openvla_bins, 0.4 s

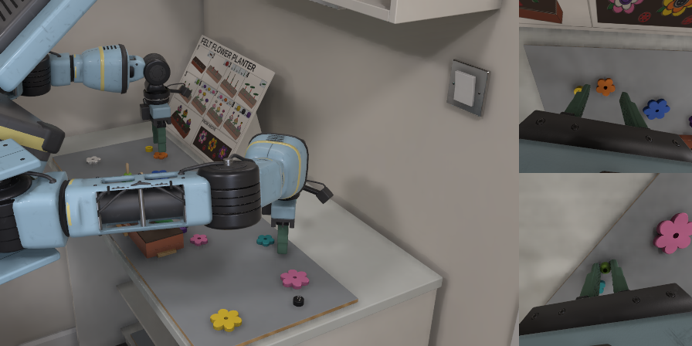R 49 151 1423, -2 90 44, -8 44 -90, 20. L -271 -81 1827, -1 90 44, 34 42 -84, 54. Base. Camera 784, 1 -90 -44

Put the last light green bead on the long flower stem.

128 125 126 128 128 128 29 128 128 128 128 128 128 125 128 128 128
